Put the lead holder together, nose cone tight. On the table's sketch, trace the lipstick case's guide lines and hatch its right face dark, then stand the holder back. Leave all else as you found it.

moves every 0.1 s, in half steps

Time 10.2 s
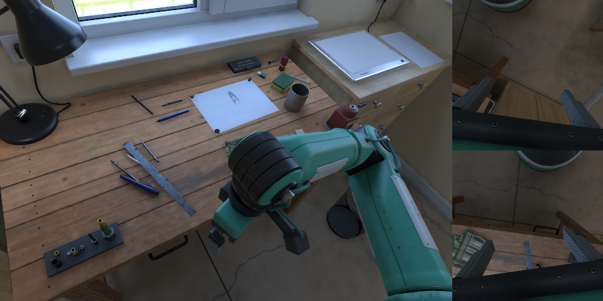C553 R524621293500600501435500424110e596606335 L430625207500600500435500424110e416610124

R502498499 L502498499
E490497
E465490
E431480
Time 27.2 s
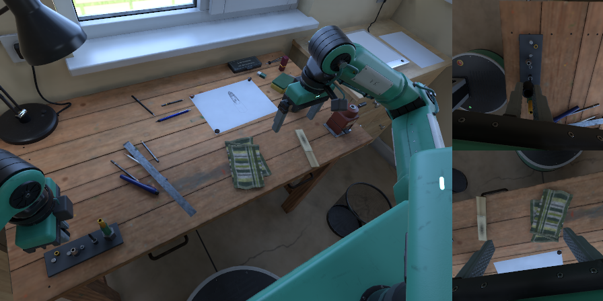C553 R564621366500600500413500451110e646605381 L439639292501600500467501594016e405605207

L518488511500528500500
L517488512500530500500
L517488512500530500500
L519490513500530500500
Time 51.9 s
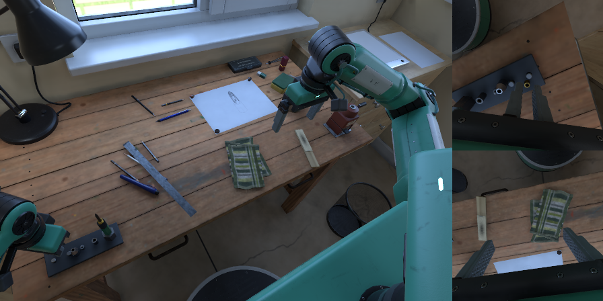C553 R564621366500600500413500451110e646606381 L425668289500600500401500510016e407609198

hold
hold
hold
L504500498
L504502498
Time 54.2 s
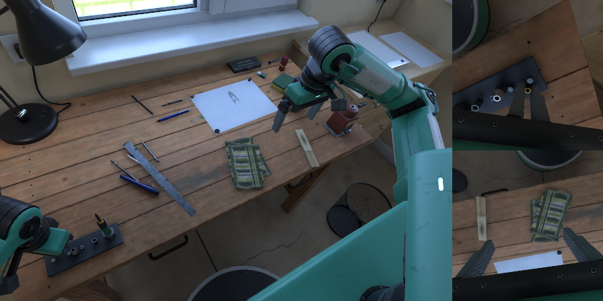C553 R564621366500600500413500451110e646606381 L425672289500600501401500510010e407610198

hold
L502498499
L502498499500500500497
hold
L502498499
hold
L502494499
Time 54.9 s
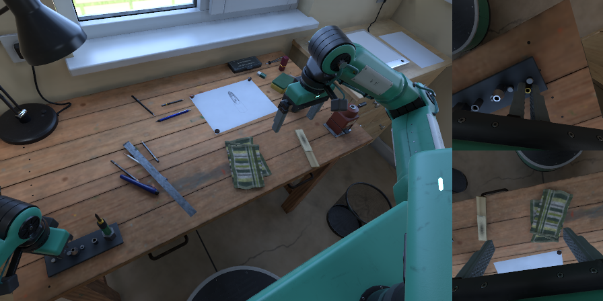C553 R564621366500600500413500451110e646606381 L425672289500600500401500510009e407610198

L502488499
L502478499
L502470499
L502464499500502500500
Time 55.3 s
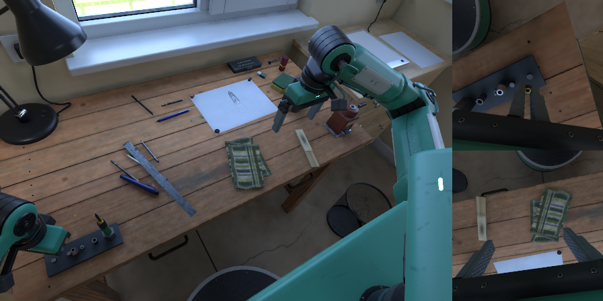C553 R564621366500600500413500451110e646606381 L425667289500600500401500510009e407609198

L503458501500506500500
L507456501500514500500
L510460502500524500500
L510460502500532500500
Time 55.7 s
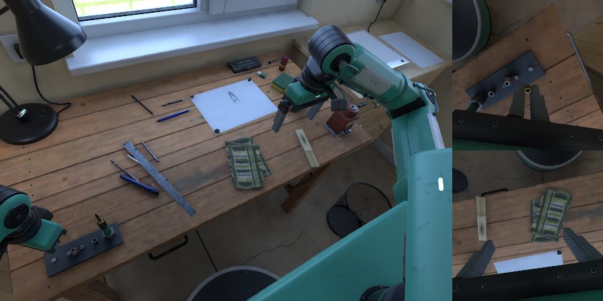C553 R564621366500600500413500451110e646606381 L426658290500600501403500524009e407608199

L510462502501534502500
L511462504501532502500
L511464506500532500500e496490515
L514466507500534500500
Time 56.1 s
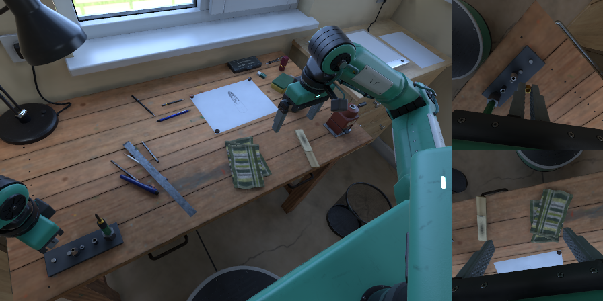C553 R564621366500600500413500451110e646605381 L428651291500600501412500547009e406606200

L517466508500534500500
L519468507500534500500
L518468505500532500500
L518470505500532500500
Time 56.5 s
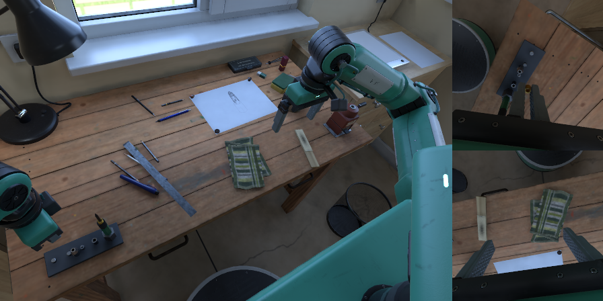C553 R564621366500600500413500451110e647605381 L432644292500600501426500567009e406605204

L519470507500534500500
L519470507500534500500
L517470508500532500500
L517470508500532500500
